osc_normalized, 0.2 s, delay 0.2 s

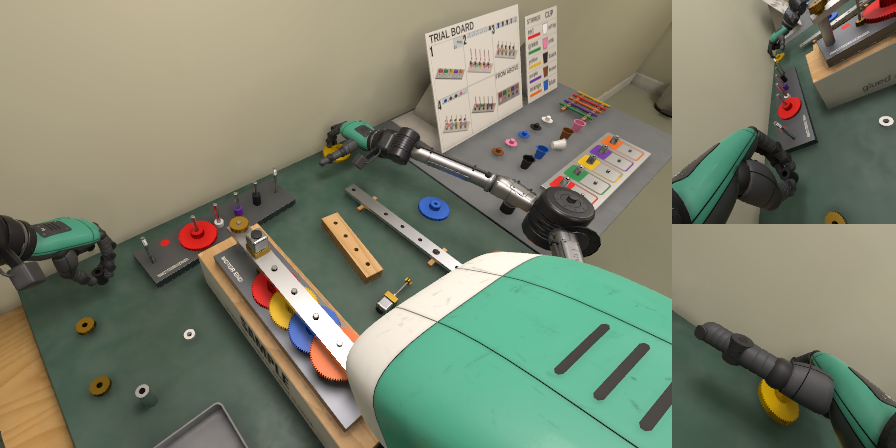R 781 -347 10, 45 1 -89, 89 3 45, 41, tips 123 19 41, 24 75 125, 6 75 125, -10 40 66, -21 39 60. L 692 245 70, 0 0 -100, -38 92 0, 9, tips 15 -33 124, 24 -55 126, 6 -57 125, -10 -43 56, -22 -41 51. Base. Camera 201 189 621, 48 -46 -75, -62 -78 8

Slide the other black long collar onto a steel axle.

[-0.003, 0.001, 0.001, 0.000, 0.000, 0.000, 0.14, 0.000, 0.000, 0.000, 0.000, 0.000, 0.000, 0.000, 0.000, 0.000, 0.000, 0.000, 0.000, 0.000, 0.000, 0.000, 0.000, 0.000, 0.000, 0.000, 0.000, 0.000, 1.00, 0.000, 0.000, 0.000, 0.000, 0.000, 0.000, 0.000, 0.000, 0.000, 0.000, 0.000, 0.000, 0.000, 0.000, 0.000, 0.000, 0.000, 0.000]
